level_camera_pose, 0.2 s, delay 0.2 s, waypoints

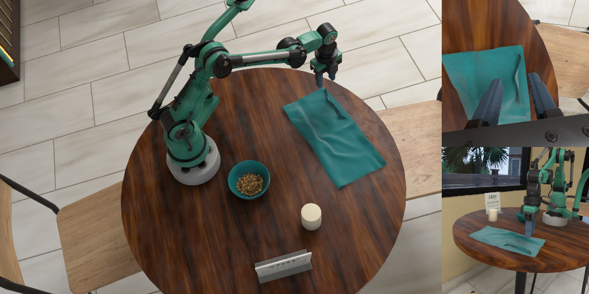R 106 1039 802, 0 100 1, 87 0 50, 31. Camera 1866, -15 85 51, 98 17 0
R527760451500600501587500550031

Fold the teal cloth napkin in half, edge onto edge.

R527764451500600501587500550031
